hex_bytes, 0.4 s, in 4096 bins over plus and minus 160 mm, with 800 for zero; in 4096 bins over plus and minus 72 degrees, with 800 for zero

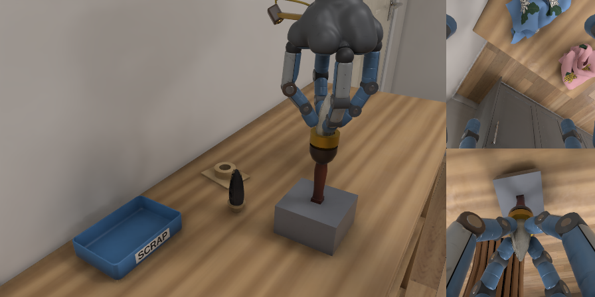R 157 240 568, 0 100 0, 100 0 0, 22, tips 0 -20 179, 20 0 178, 0 21 179, -22 0 178. L -400 164 126, 0 100 0, 68 0 73, 195, tips 0 110 179, 110 0 179, 0 -110 179, -110 0 179. Camera 461, -1 46 89, 100 2 0

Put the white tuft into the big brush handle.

7FD80982B7FF80176EDEA80077183D8A780984A8088D08597447FE855800800800800800800000800800800800800800800800800800800800
